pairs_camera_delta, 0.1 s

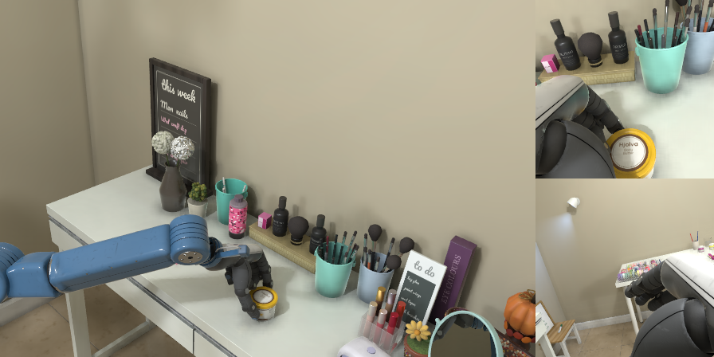R -651 292 657, 75 40 53, 51 16 -84, 136, tips 21 -15 175, 30 148 177, 6 149 178, -18 150 173, -40 147 146. L -16 288 1234, 33 89 31, -37 42 -83, 37, tips 21 -26 177, 21 -108 178, 9 -62 106, -14 -57 94, -30 -56 84. Camera 883, 8 -87 -48

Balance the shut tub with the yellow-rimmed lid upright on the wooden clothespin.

R: position x=+0 y=+0 z=+0 rotation rx=+0.0 ry=+0.0 rz=-0.1 | L: position x=+0 y=+0 z=+0 grip=-4 thumb thumb_x=+0 thumb_y=+0 thumb_z=-1 index index_x=+0 index_y=+6 index_z=-1 middle middle_x=+0 middle_y=+0 middle_z=-1 ring ring_x=+0 ring_y=+0 ring_z=-1 little little_x=+0 little_y=+0 little_z=+0
